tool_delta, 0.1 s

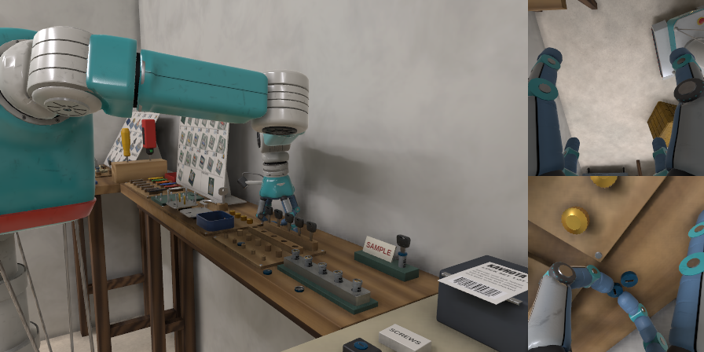R 36 301 1003, 6 100 3, 92 -7 40, 12, tips 0 -13 110, 92 0 112, 0 12 111, -93 0 112. L -712 58 1272, 0 100 0, 96 0 -26, 126, tips 0 73 123, 73 0 123, 0 -73 123, -73 0 123. Base. Camera 294, 0 18 98, 100 0 0

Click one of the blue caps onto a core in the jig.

R499500501500500500488t500504498i496500503m500494496r505500504 L500500500t500500500i500500499 B500500500
